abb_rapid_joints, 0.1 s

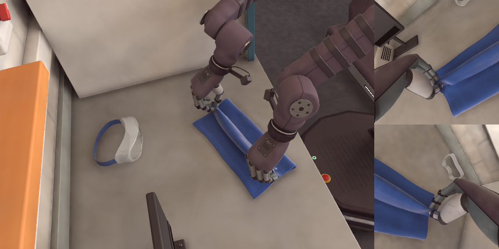R joints -23 58 5 54 135 -56 -152, 705 80 63, -12 -20 -97, 98 16 -15, 0, tips 18 33 140, 23 47 142, 9 46 142, -13 43 136, -27 45 121. L joints -5 24 -13 102 -34 32 32, 621 340 59, -22 -7 -97, -94 -27 23, 0, tips 18 -41 137, 16 -56 141, 3 -48 139, -12 -46 136, -27 -48 121. Torso joints 506. Camera 821 816 865, -2 -65 -76, -97 20 -14
T_ROB_R: MoveAbsJ [-22.5,58.3,4.5,54.0,134.7,-55.9,-152.0], vmax, fine, tool0;
T_ROB_R: g_MoveTo 0.0;
T_ROB_R: Set_thumb [17.9,33.4,140.1];
T_ROB_R: Set_index [23.0,47.4,142.4];
T_ROB_R: Set_middle [9.1,46.1,142.3];
T_ROB_R: Set_ring [-12.6,42.7,136.3];
T_ROB_R: Set_little [-27.3,45.3,121.0];
T_ROB_L: MoveAbsJ [-5.3,24.4,-12.6,101.8,-33.7,31.9,32.3], vmax, fine, tool0;
T_ROB_L: g_MoveTo 0.0;
T_ROB_L: Set_thumb [18.2,-41.3,137.3];
T_ROB_L: Set_index [15.9,-56.2,140.8];
T_ROB_L: Set_middle [3.5,-48.2,138.9];
T_ROB_L: Set_ring [-12.5,-45.8,136.0];
T_ROB_L: Set_little [-27.4,-48.3,120.8];
Set_torso [506.3];

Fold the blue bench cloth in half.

T_ROB_R: MoveAbsJ [-23.2,60.6,3.7,51.7,133.9,-56.6,-152.1], vmax, fine, tool0;
T_ROB_R: Set_thumb [19.9,75.6,118.9];
T_ROB_R: Set_index [16.7,21.0,127.9];
T_ROB_R: Set_middle [5.2,31.4,133.7];
T_ROB_R: Set_ring [-12.6,42.6,136.3];
T_ROB_R: Set_little [-27.3,45.2,121.0];
T_ROB_L: MoveAbsJ [-4.3,26.0,-12.0,100.2,-32.8,32.7,31.6], vmax, fine, tool0;
T_ROB_L: Set_thumb [19.9,-72.7,120.4];
T_ROB_L: Set_index [18.8,-30.6,129.3];
T_ROB_L: Set_middle [4.2,-40.1,134.3];
T_ROB_L: Set_ring [-12.5,-45.7,136.1];
T_ROB_L: Set_little [-27.4,-48.7,120.8];
